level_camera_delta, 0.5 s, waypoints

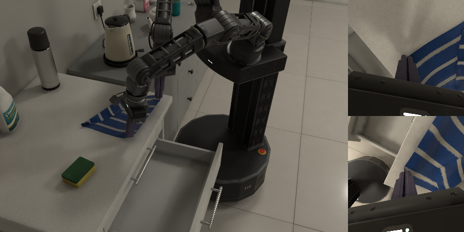R -59 857 1130, -7 100 -4, -92 -8 -38, 2. L -154 857 904, -20 98 -1, -39 -7 92, 2. Camera 1807, 0 65 76, 100 0 0

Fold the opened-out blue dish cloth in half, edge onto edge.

R524396497489494513498 L534396501491494506501
